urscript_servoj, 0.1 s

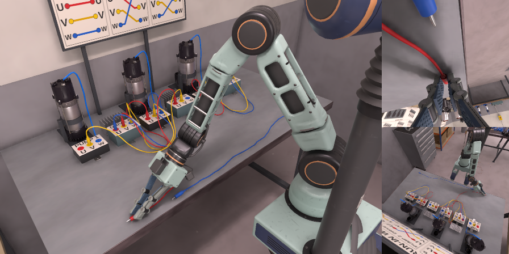R joints -22 28 5 131 98 39 28, 361 370 22, 3 75 -66, -100 3 -1, 11. Torso joints 243. Base. Camera -204 596 715, 65 -51 -56, -63 -77 -4
servoj([-0.3811, 0.4883, 0.0905, 2.2782, 1.7047, 0.6846, 0.4834])
rq_move(235)
set_torso([0.243])
set_base([0.000, 0.000, 0.0000])

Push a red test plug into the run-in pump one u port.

servoj([-0.3825, 0.4909, 0.0895, 2.2771, 1.7099, 0.6779, 0.4776])
rq_move(255)
